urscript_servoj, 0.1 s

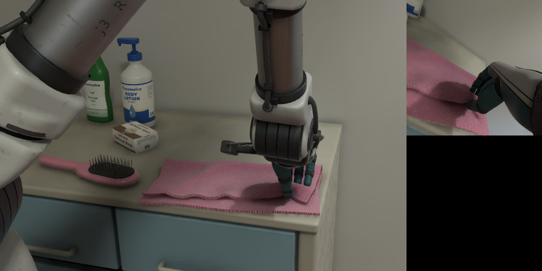R joints 70 37 33 130 -43 -28 -3, 740 -365 859, 28 0 -96, 96 0 28, 16, tips 15 32 124, 21 64 125, 4 62 125, -13 60 122. Camera -103 -496 1305, 88 29 -38, 30 -95 -4
servoj([1.2264, 0.6497, 0.5696, 2.2766, -0.7549, -0.4887, -0.0608])
rq_move(211)
set_thumb([0.015, 0.032, 0.124])
set_index([0.021, 0.064, 0.125])
set_middle([0.004, 0.062, 0.125])
set_ring([-0.013, 0.060, 0.122])

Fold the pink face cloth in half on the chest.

servoj([1.2327, 0.6474, 0.5689, 2.2847, -0.7592, -0.4940, -0.0618])
rq_move(231)
set_thumb([0.015, 0.036, 0.124])
set_index([0.021, 0.060, 0.125])
set_middle([0.004, 0.057, 0.125])
set_ring([-0.013, 0.054, 0.122])
